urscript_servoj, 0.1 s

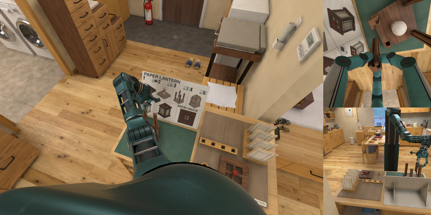R joints -44 39 61 -40 -91 -102, 509 308 237, 3 1 -100, -79 61 -1, 18, tips 0 -19 153, 11 6 150, -18 10 153. Torso joints 845. Base. Camera 96 28 946, 52 22 -83, 39 -92 0
servoj([-0.7599, 0.6815, 1.0675, -0.6974, -1.5884, -1.7859])
rq_move(224)
set_thumb([0.000, -0.019, 0.153])
set_index([0.011, 0.006, 0.150])
set_middle([-0.018, 0.010, 0.153])
set_torso([0.845])
set_base([0.000, 0.000, 0.0000])

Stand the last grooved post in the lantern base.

servoj([-0.8534, 0.7038, 1.0036, -0.7046, -1.6516, -1.6716])
rq_move(231)
set_thumb([0.000, -0.016, 0.152])
set_index([0.010, 0.006, 0.150])
set_middle([-0.016, 0.010, 0.153])
set_base([0.000, 0.000, -0.0002])
